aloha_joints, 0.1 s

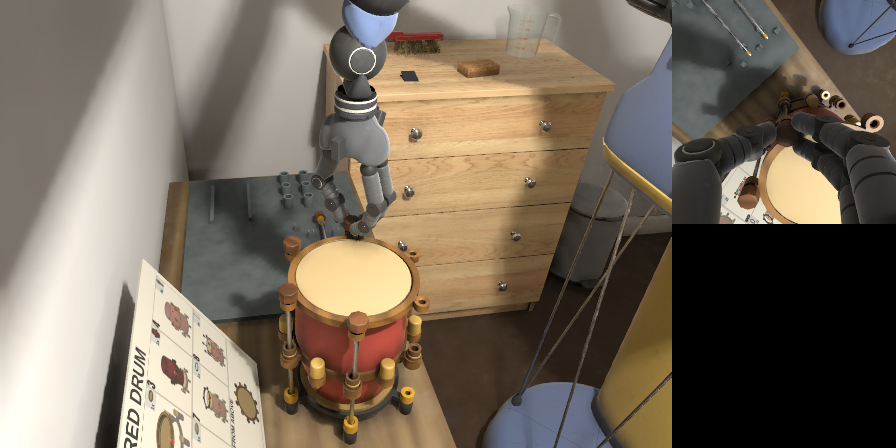R joints 112 23 -114 110 -69 14 42, 699 -36 275, 0 1 -100, -68 73 1, 16, tips 0 -19 175, 15 17 176, -15 21 178. Torso joints 738. Base. Camera 889 672 782, -19 -79 -58, -98 21 3
[1.956, 0.404, -1.982, 1.922, -1.209, 0.247, 0.739, 0.10, 0.000, -0.019, 0.175, 0.015, 0.017, 0.176, -0.015, 0.021, 0.178, 0.738, 0.000, 0.000, 0.000]

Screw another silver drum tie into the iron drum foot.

[1.924, 0.419, -1.937, 1.925, -1.243, 0.220, 1.151, 0.01, 0.000, -0.012, 0.173, 0.015, 0.011, 0.175, -0.015, 0.009, 0.174, 0.738, 0.000, 0.000, 0.000]
